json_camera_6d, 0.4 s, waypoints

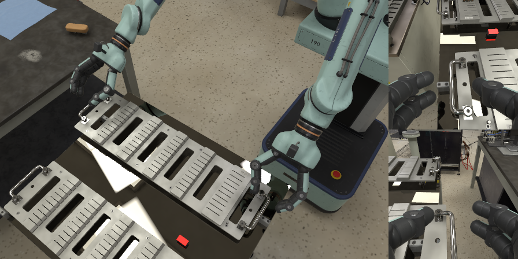R -338 -109 991, -56 83 1, -76 -52 39, 52, tips 0 -39 177, 15 36 178, -15 36 178. L 191 167 805, -42 87 26, -82 -49 31, 52, tips 0 38 176, 15 -36 178, -15 -36 178. Camera 852, -1 -56 -83
{"right": {"position": [-0.338, -0.109, 0.991], "rotation": [-0.328, -0.211, -0.921, -0.762, -0.517, 0.390], "gripper": 0.052, "thumb": [0.000, -0.039, 0.177], "index": [0.015, 0.036, 0.178], "middle": [-0.015, 0.036, 0.178]}, "left": {"position": [0.191, 0.167, 0.805], "rotation": [-0.394, 0.078, -0.916, -0.816, -0.488, 0.309], "gripper": 0.052, "thumb": [0.000, 0.038, 0.176], "index": [0.015, -0.036, 0.178], "middle": [-0.015, -0.036, 0.178]}}

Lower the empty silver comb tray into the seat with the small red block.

{"right": {"position": [-0.341, -0.100, 0.994], "rotation": [-0.324, -0.206, -0.923, -0.767, -0.515, 0.384], "gripper": 0.042, "thumb": [0.000, -0.034, 0.177], "index": [0.015, 0.031, 0.178], "middle": [-0.015, 0.031, 0.178]}, "left": {"position": [0.187, 0.175, 0.808], "rotation": [-0.394, 0.078, -0.916, -0.816, -0.488, 0.309], "gripper": 0.042, "thumb": [0.000, 0.033, 0.176], "index": [0.015, -0.031, 0.178], "middle": [-0.015, -0.031, 0.178]}}
